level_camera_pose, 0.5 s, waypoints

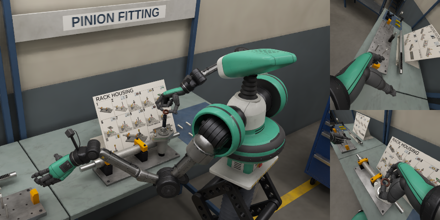R 67 841 1467, -18 87 -46, -93 0 35, 13, tips 17 26 107, 17 65 108, 6 44 67, -10 42 60, -22 41 54. L -390 928 1140, -67 48 57, 49 -30 82, 96, tips 15 12 123, 21 -106 124, 4 -106 125, -13 -107 122, -28 -104 102. Base. Camera 1091, 4 49 87, 100 -8 0
R517710617482587454407500535013t500500500i500500500m500500500r500500500l500500500 L402732535433548557549470582096t500500500i500500500m500500500r500500500l500500500 B500500500

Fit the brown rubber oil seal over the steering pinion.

R516721615482587453407499536010t500501499i500497499l500500499
